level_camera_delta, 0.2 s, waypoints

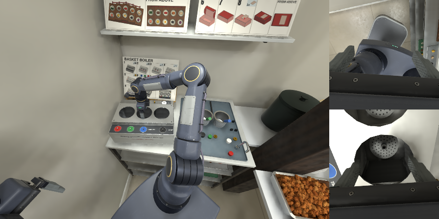R -138 607 517, 0 100 0, 4 0 100, 89. L -311 383 -3, 0 100 0, 40 0 92, 110. Base. Head -47 48. Camera 765, 0 75 67, 100 0 0

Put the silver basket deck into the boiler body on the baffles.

R501504500500500500509 L500500500 B500500500
